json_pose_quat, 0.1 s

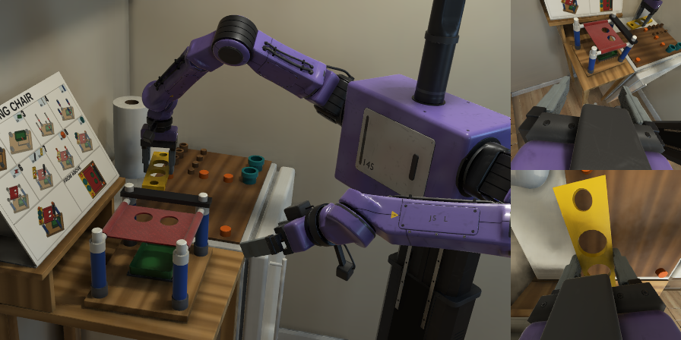R 363 -615 962, 1 0 -100, -83 56 -1, 60. L 474 45 1139, 20 -79 -58, -97 -24 0, 94. Base. Camera 1059 784 1735, -53 -72 -44, -82 56 7
{"right": {"position": [0.363, -0.615, 0.962], "rotation": [0.002, -0.468, 0.884, -0.003], "gripper": 0.060}, "left": {"position": [0.474, 0.045, 1.139], "rotation": [0.285, 0.699, -0.547, 0.363], "gripper": 0.094}, "base": [0.000, 0.000, 0.000]}

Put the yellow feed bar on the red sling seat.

{"right": {"position": [0.360, -0.585, 1.014], "rotation": [0.000, -0.565, 0.825, 0.001], "gripper": 0.050}, "left": {"position": [0.474, 0.046, 1.139]}}
